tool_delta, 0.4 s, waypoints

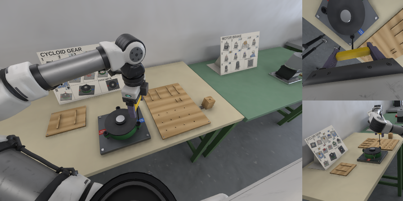R -56 359 321, 0 100 0, 23 0 97, 84. Base. Camera 534, 0 72 70, 100 0 0

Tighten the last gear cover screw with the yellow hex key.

R498500501500500496490 B500500500
